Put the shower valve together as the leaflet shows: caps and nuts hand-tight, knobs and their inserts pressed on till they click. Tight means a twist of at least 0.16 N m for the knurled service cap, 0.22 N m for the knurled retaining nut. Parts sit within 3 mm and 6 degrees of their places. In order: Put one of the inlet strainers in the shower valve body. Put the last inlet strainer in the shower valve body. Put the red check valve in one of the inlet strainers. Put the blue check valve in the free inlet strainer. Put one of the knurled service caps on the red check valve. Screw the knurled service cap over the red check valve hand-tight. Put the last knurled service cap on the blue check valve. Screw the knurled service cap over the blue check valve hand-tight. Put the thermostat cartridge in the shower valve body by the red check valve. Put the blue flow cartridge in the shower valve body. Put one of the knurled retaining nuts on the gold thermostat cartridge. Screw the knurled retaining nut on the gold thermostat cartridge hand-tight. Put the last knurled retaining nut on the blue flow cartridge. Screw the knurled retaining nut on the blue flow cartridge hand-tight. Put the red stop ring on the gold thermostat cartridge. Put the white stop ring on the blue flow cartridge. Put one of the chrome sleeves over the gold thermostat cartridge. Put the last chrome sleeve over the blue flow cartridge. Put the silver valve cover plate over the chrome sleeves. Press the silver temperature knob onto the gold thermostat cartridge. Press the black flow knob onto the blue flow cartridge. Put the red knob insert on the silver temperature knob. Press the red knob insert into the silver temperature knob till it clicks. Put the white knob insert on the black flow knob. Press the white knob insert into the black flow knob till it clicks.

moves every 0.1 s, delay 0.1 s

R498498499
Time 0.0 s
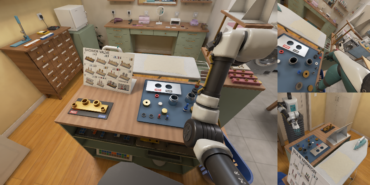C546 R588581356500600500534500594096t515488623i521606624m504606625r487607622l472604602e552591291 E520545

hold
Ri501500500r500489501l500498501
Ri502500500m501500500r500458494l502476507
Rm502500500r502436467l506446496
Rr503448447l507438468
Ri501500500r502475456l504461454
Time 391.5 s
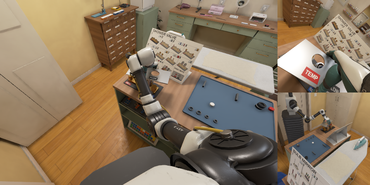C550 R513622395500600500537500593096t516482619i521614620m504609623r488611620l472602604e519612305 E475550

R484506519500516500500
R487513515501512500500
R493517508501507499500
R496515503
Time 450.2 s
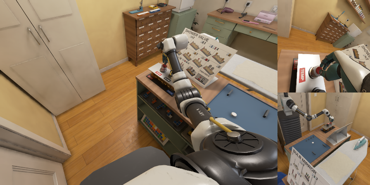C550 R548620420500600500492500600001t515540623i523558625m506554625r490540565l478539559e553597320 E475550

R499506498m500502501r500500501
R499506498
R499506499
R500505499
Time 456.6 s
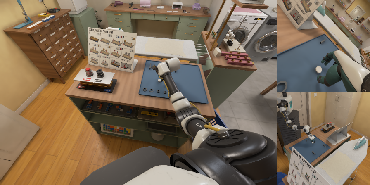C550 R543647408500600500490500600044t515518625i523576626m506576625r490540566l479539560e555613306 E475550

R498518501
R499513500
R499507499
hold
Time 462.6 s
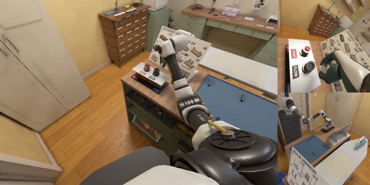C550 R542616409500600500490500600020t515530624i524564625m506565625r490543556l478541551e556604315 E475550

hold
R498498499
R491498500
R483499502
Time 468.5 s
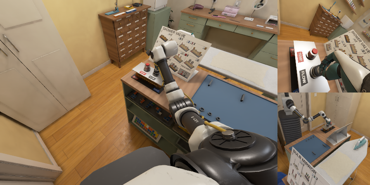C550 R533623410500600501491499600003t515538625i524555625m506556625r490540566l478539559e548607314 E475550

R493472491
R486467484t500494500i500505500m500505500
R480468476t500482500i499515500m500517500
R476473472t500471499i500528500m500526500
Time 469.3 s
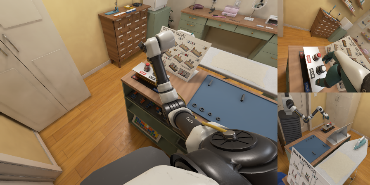C550 R520603393500600501491499600080t515498625i524594626m507593626r490540566l478539559e536609312 E475550

R481482478m500503499
R486486484
R493492491
R497496496
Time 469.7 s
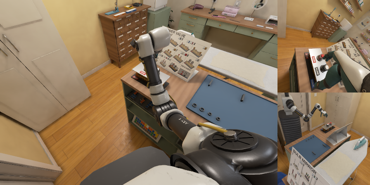C550 R514598387500600501491499600083t515498624i524596625m507596625r490540566l478539559e529609311 E475550

hold
hold
hold
hold
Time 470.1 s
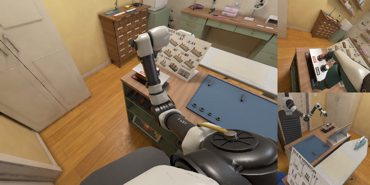C550 R514598387500600500491500600083t515498624i524596625m507596625r490540566l478539559e529609311 E475550

hold
hold
R499499499
hold
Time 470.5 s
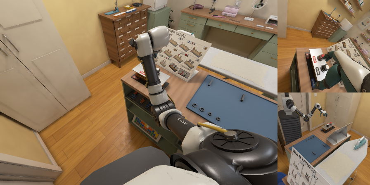C550 R514598387500600500491500600083t515498624i524596625m507596625r490540566l478539559e529608311 E475550

hold
R499498498
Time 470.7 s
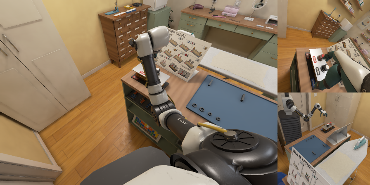C550 R514598387500600500491500600083t515498624i524596625m507596625r490540566l478539559e528609311 E475550

done
